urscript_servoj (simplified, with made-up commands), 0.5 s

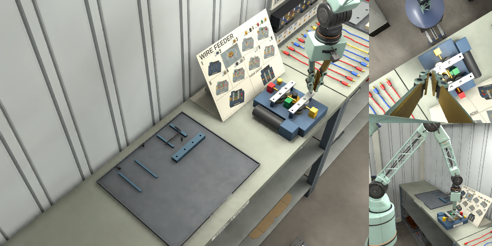R joints 26 37 122 0 22 -168, 608 -277 908, 0 0 -100, 62 78 0, 8. Torso joints 146. Base. Camera 122 929 2099, 46 -46 -76, -73 -69 -3
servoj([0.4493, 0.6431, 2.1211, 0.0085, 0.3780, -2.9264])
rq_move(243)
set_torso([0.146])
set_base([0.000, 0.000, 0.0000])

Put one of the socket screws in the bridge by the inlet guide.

servoj([0.4499, 0.6504, 2.1205, 0.0102, 0.3716, -2.9283])
rq_move(255)
set_base([0.000, 0.000, 0.0001])
